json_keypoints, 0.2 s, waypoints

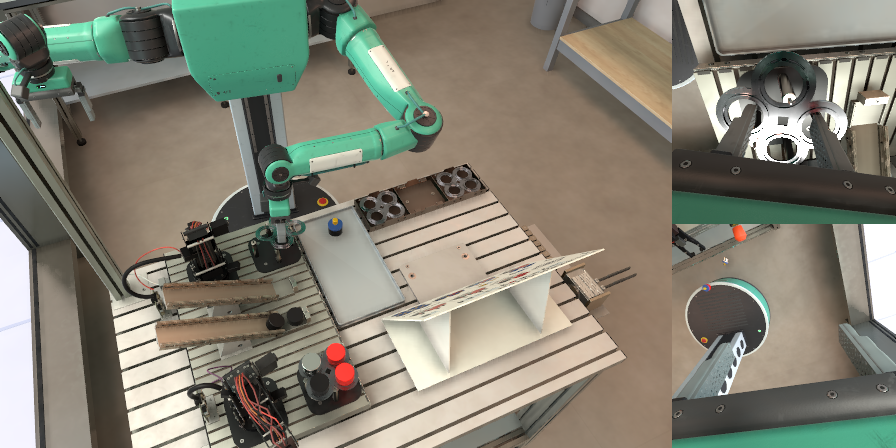R 295 -449 1169, -1 -1 -100, 0 -100 1, 110. L 520 0 902, 12 -7 -99, 99 -6 13, 57. Base. Camera 1331 -14 1926, -61 12 -78, 21 98 -1
{"right": {"points": [296.0, -448.3, 1288.5, 294.7, -384.2, 1168.1, 294.7, -514.2, 1169.0]}, "left": {"points": [504.6, 8.3, 1020.7, 557.6, -1.7, 906.8, 481.4, 2.6, 896.9]}, "base": [0.0, 0.0, 0.000]}

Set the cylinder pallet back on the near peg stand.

{"right": {"points": [295.9, -448.2, 1288.6, 294.5, -384.1, 1168.1, 294.6, -514.1, 1169.1]}, "left": {"points": [504.0, 8.3, 1018.1, 557.1, -1.9, 904.3, 481.0, 2.5, 894.4]}, "base": [-0.1, -0.1, 0.000]}
